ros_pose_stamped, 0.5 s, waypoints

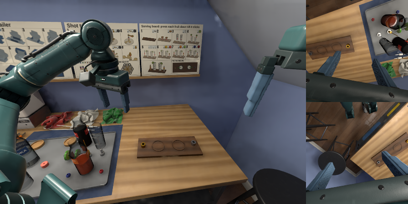R 338 -101 406, 0 0 -100, 0 100 0, 110. L 357 298 314, 10 2 -100, -6 100 2, 73. Base. Head 26 29. Camera 112 40 510, 79 38 -48, 43 -90 0
right_pose: {position: {x: 0.3378, y: -0.1009, z: 0.4057}, orientation: {x: 0.000, y: -1.000, z: -0.001, w: 0.000}}
right_gripper: {position: 0.1100}
left_pose: {position: {x: 0.3570, y: 0.2983, z: 0.3135}, orientation: {x: -0.030, y: 0.998, z: 0.010, w: 0.048}}
left_gripper: {position: 0.0730}
base: {forward: 0.0000, left: 0.0000, turn_left: 0.000}
head: {pan: 0.450, tilt: 0.499}

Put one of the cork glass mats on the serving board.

right_pose: {position: {x: 0.3375, y: -0.1009, z: 0.4060}, orientation: {x: 0.000, y: -1.000, z: -0.001, w: 0.000}}
left_pose: {position: {x: 0.3349, y: 0.4941, z: 0.2660}, orientation: {x: -0.089, y: 0.985, z: 0.029, w: 0.144}}
base: {forward: 0.0000, left: -0.0001, turn_left: 0.000}
